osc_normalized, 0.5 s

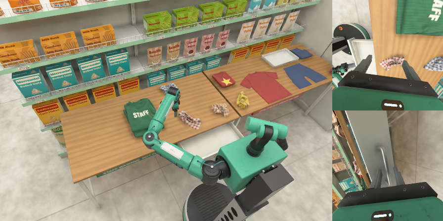R 285 -130 727, 86 0 -50, -50 0 -86, 34. L 652 176 1091, -1 -8 -100, 99 -16 0, 90. Base. Camera -235 720 2359, 56 -30 -77, -43 -90 4

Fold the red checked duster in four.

[-0.114, 0.083, 0.294, 0.009, 0.185, 0.000, 0.24, -0.042, -0.139, -0.137, 0.010, -0.006, 0.001, -0.47, 0.000, 0.000, 0.000]
